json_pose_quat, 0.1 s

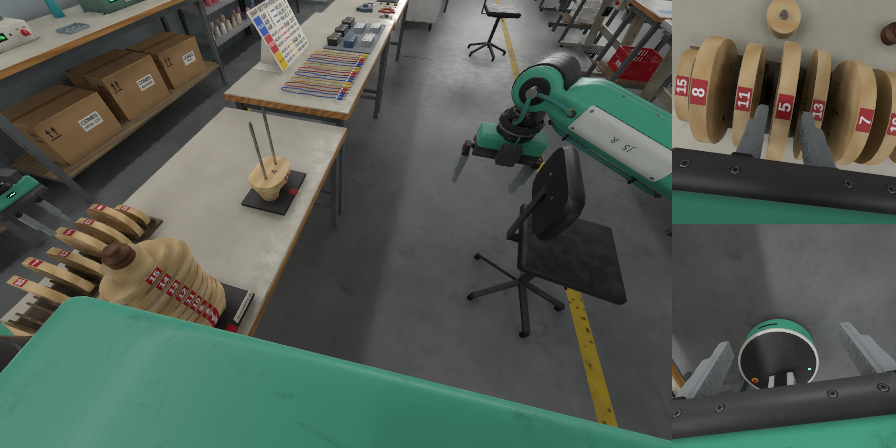R 610 -209 1054, 0 0 -100, -9 -100 0, 110. L 365 815 912, -3 -35 -94, -100 7 0, 33. Base. Camera 127 18 1455, 59 13 -80, 22 -98 0
{"right": {"position": [0.610, -0.209, 1.054], "rotation": [0.002, -0.999, 0.043, 0.001], "gripper": 0.110}, "left": {"position": [0.365, 0.815, 0.912], "rotation": [0.132, 0.671, -0.719, 0.122], "gripper": 0.033}, "base": [0.000, 0.000, 0.000]}

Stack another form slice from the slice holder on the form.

{"right": {"position": [0.611, -0.209, 1.054]}, "left": {"position": [0.364, 0.806, 0.888], "rotation": [0.132, 0.672, -0.719, 0.122]}}
